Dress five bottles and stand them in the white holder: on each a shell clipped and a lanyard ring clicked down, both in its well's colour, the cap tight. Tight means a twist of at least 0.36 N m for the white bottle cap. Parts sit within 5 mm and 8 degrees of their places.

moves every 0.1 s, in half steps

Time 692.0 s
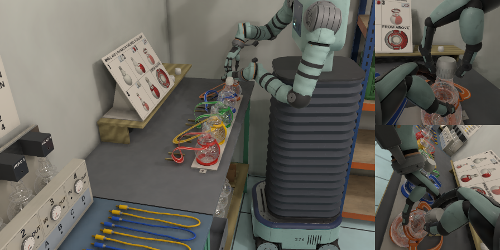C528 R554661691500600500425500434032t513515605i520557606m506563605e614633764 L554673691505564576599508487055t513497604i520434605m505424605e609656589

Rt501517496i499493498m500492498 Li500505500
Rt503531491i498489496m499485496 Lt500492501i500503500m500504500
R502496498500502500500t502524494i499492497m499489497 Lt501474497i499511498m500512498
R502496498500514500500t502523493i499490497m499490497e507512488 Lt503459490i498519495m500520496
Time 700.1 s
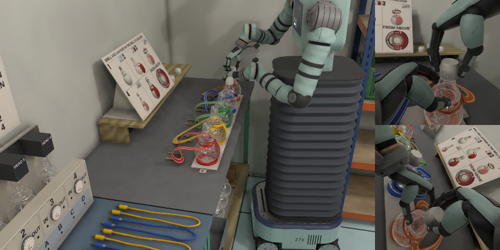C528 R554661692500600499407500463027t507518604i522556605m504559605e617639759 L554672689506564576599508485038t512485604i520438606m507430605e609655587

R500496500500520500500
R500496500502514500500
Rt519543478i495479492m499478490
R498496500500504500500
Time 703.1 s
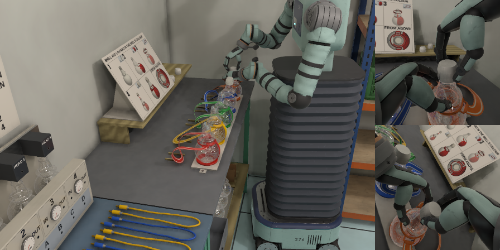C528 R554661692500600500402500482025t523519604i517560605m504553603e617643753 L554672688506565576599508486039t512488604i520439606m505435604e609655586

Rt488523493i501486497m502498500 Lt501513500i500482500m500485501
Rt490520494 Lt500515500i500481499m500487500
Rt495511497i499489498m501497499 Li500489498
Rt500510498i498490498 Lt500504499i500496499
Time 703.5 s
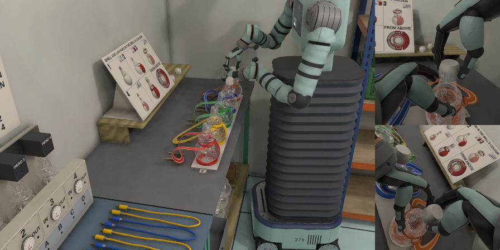C528 R554661692500600500402500482028t509519604i520560606m506558605e617643753 L554672688506565576599508486069t512501605i520420605m505420605e609655586

Rt503510499m500496499
Rt504510498i498491498m500497499
Ri499492498
R502498498
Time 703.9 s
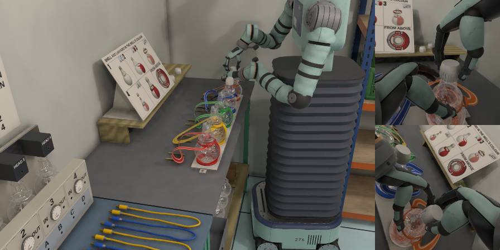C528 R554661692500600500402500482029t511517604i519559606m506558605e617643753 L554672688506565576599508486070t513502604i520419605m505419605e609655586

R502498496m500498500
hold
hold
hold
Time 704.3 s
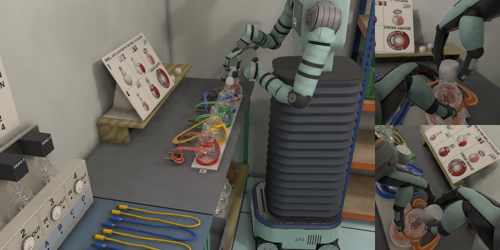C528 R554661692500600500402500482029t511517604i520559606m506558605e617643753 L554672688506565576599508486070t513502604i520419605m505419605e609655586

R502496498t501505499i499496499m500499499 L504502504
Rt500499500i500499500m500500499 L505506508502498502500
R502496498i500501500m500501500
Rt500499500i500502500m500502500
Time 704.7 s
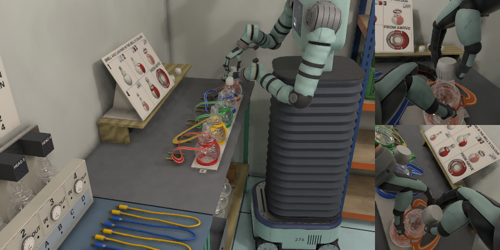C528 R554661692500600500402500482031t511515604i520560606m506558605e617643753 L554673689505564576599509487070t513502604i520419605m505419605e611656587

Rt500499500i500503500m500503501
Rt500497500i500503500m500503500
R502494498t501492500i500509500m500510500 L502496498
R502490498t501490500i500511500m500513500 L502492498
R502480498t502493500 L502482494
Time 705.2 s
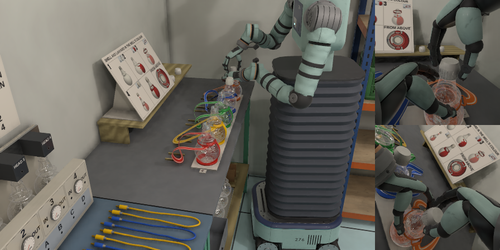C528 R554660692500600500402500482047t511509604i520569606m506568605e617643752 L554673689505564576599509487070t513502604i520419605m505419605e611656587

R502472498t501496500 L501472490
R502468498 L501462486
R502462498 L501452486
R500450500 L499440488502502500500
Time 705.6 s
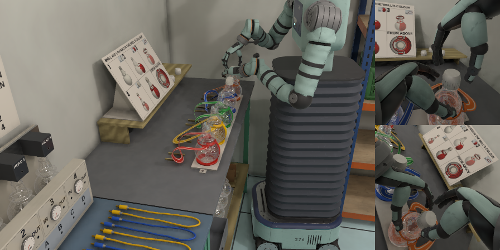C528 R554653692500600500402500482056t512505604i520573606m506573605e613643751 L554665686505564576599509487070t513502604i520419605m505419605e610655586

R496440500 L497428486502504502500e469490486
R484430499500502504500 L490420467502508506500e458484467
R470422500500502506500 L479418447504510506500e453476449
R458420501500502506500 L474416432504508506500e450468435
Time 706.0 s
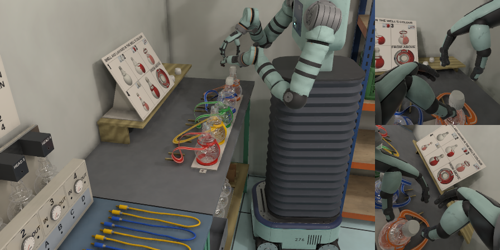C528 R550638692498600499401498483056t512505604i520573606m506573605e602639749 L552648679506563577598512482070t513502604i520419605m505419605e602652579

R448418505499502508500 L471414420501508508500
R441416506499500510500 L471416416501508508500
R439418506497500510500 L471416416504506506500
R441424506497502512500e451458489 L473418416502504506500
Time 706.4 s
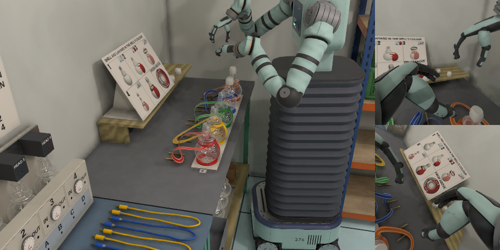C528 R537621693492600498402492484056t512505604i520573606m506573605e587627749 L545630661507563578596518477070t513502604i520419605m505419605e591641561

R446428505497502512500e457466483 L473420418502504506500
R452432505497500512500e463468484 L475424422502504506500
R456438505499500510500e469470484 L478428429502504506500
R460444505499500510500 L480436437502502506500
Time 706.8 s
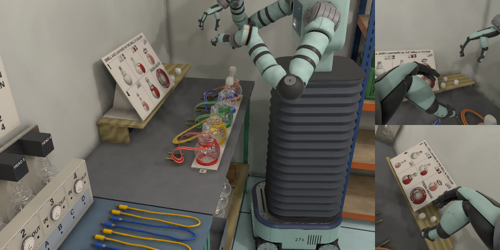C528 R526608694485599497402485484056t512505604i520573606m506573605e578619746 L540616646506562578594522475070t513502604i520419605m505419605e588624543

R464450506499500510500 L481442445502502506500
R470456506499500510500 L487452453502502506500
R476460504499500508500 L489458459502500506500
R480466505499500508500 L490466465501500508500
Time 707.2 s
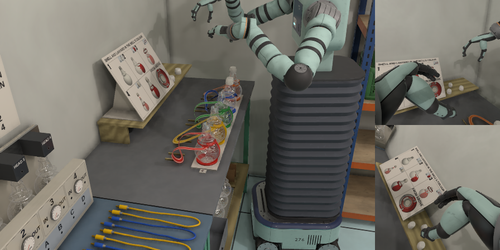C528 R516596695478598496404478484056t512505604i520573606m506573605e573613743 L535603632504562578593527474070t513502604i520419605m505419605e591612534

R484474503499500508500 L494474474501500508500
R492484501 L499484486
hold
hold
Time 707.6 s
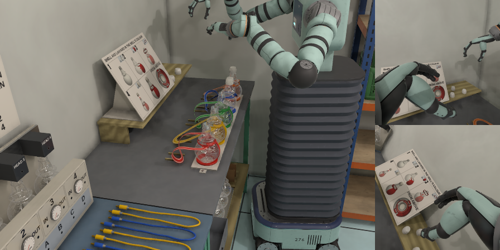C528 R514593695475597496404475484056t512505604i520573606m506573605e572612743 L534600628502562579592530474070t513502604i520419605m505419605e593610532

hold
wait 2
R506496502 L504498504
hold
hold
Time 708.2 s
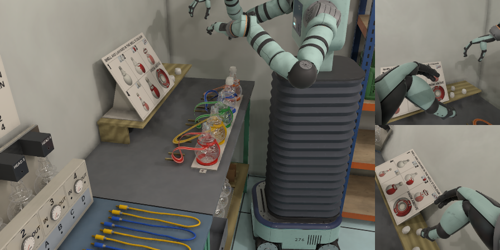C528 R514593696475597496405475484056t512505604i520573606m506573605e572612743 L534600629502561579592530474070t513502604i520419605m505419605e592610532

hold
R502500502 L502500502
R502508502e501502514 L502508502e498502496
R502518502e500502530 L502518502e497502490
R502530502e498508534 L502528502e495510488
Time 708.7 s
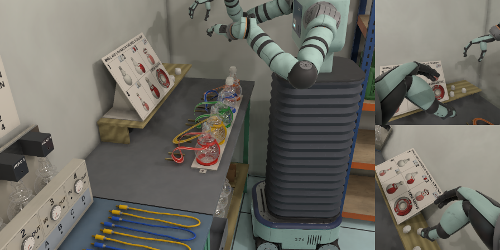C528 R514596696475597496405475484056t512505604i520573606m506573605e573612746 L534603629502562579592530474070t513502604i520419605m505419605e592610531

R502538502e498514532 L502536502e497518490
R500544502e500518532 L502546500e499524490
R502548502e500522530 L502550500e499530492
R502546500e498526524 L502546500e496532494
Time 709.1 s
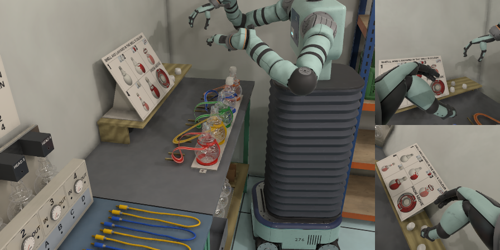C528 R513605696475597496404475484056t512505604i520573606m506573605e573616753 L534612629502562579592530474070t513502604i520419605m505419605e592616529

R502536500e495522518 L502536500e494528494
R502532502e493522516 L502532502500500500500e492526496
R502536502e495524516 L502536502e492530496
R504536500e493522516 L502536500e494530496
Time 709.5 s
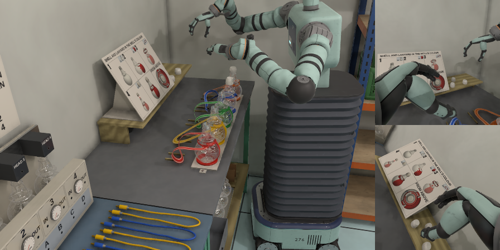C528 R513616696475597496405475484056t512505604i520573606m506573605e572622757 L534623629502562579592530474070t513502604i520419605m505419605e591622527

R504536500498500498500e493524516 L502536500e494530496
R502534502e491524513 L504536502e492530496
R502536502e491524515 L502536502e492530496
R502538500e491524515 L502538500e492532496
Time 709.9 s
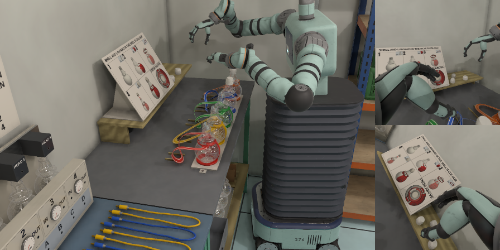C528 R513625696476597496404476485056t512505604i520573606m506573605e570627761 L533632629502562579592530474070t513502604i520419605m505419605e590629526

R502538500e491524515 L502538500e492532496
R502536500e491522515 L502536500e492532496
R502538500e491522515 L504538502500500498500e492532496
R504538502e491524515 L504540502e492532496
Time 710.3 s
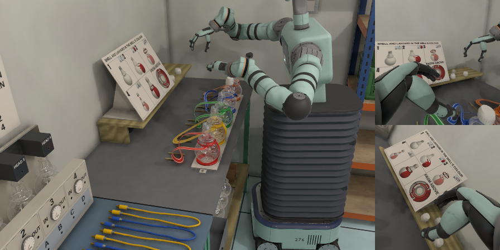C528 R513634696476597496404475485056t512505604i520573606m506573605e568631764 L533641629502562579592530474070t513502604i520419605m505419605e589636525

R504538502e491522515 L498548502500500498500e490538497
R502534500e491518513 L494554502500500496500e486546501
R504530500e491514513 L492556501500500494500e486548501
R504526500500500502500e491510513 L492554501500500494500e484546501
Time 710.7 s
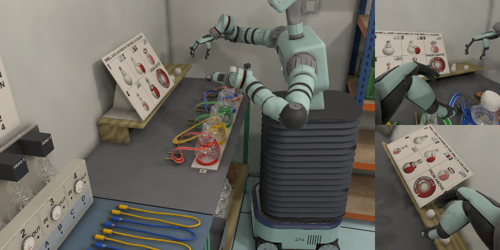C528 R513643696476597496404475485056t512505604i520573606m506573605e566635768 L532653629504561579593527474070t513502604i520419605m505419605e586645524

R506520500e491506511 L494542502498500496500e482538499
R506508500e495496510 L496524502e488524501
Re502488506 L500508500
hold
